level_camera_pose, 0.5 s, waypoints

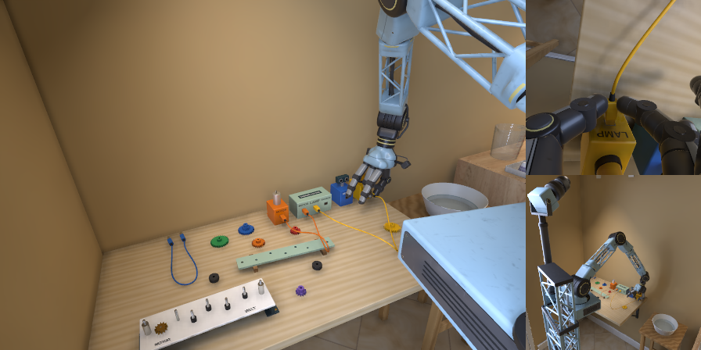R 365 563 966, -18 98 -9, -83 -21 -52, 9, tips 0 -18 174, 30 95 176, 0 14 176, -30 95 176. Camera 610, -3 43 90, 100 7 0
R591641491482598491417479448009t500500500i500500500m500500500r500500500

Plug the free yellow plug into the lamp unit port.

R589641493479598496416480450000t500523489m500469484
